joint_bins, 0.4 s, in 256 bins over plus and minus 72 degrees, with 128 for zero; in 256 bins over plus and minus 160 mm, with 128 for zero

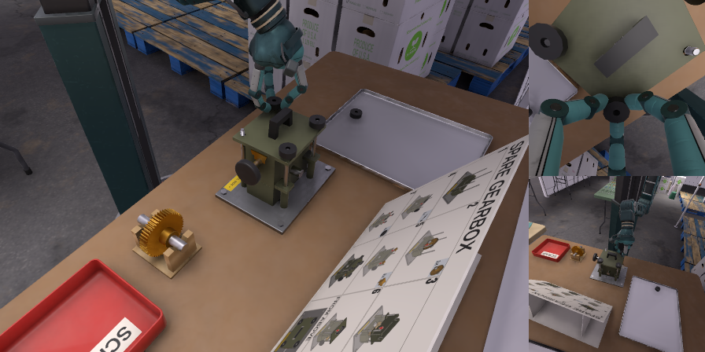R joints 65 -2 113 23 -78 144, 263 -287 164, -1 0 -100, -89 45 1, 23, tips 0 -21 151, 17 10 151, -17 10 151. Torso joints 805. Base. Camera 120 -893 571, 14 69 -70, 98 -19 1

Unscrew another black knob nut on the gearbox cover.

135 138 117 153 98 78 55 128 129 126 127 127 126 129 128 126 128 128 128 128
